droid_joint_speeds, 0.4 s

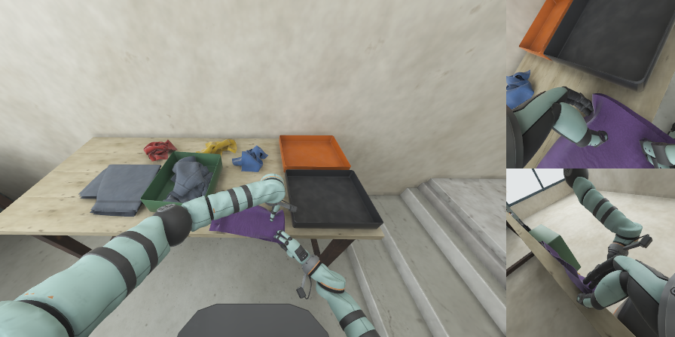R joints -12 14 -19 95 -57 33 45, 378 -95 801, 63 52 -58, 44 37 82, 18, tips 13 24 105, 18 53 106, 3 55 105. L joints 63 5 -64 63 68 -87 73, 468 -82 822, -33 11 -94, -88 32 35, 40, tips 13 -13 104, 18 -66 106, 4 -66 105. Torso joints 293. Base. Head 0 40. Camera 115 0 1428, 71 0 -70, 0 -100 0

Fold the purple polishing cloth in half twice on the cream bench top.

[0.00, 0.01, -0.01, 0.03, 0.00, -0.03, 0.03, 0.94, 0.000, 0.011, -0.005, 0.000, -0.009, -0.005, 0.000, -0.003, -0.002, 0.00, 0.00, 0.00, 0.00, 0.00, 0.00, 0.00, 0.51, 0.000, 0.000, 0.000, 0.000, 0.000, 0.000, 0.000, 0.000, 0.000, 0.000, 0.000, 0.000, 0.000, 0.00, 0.00]
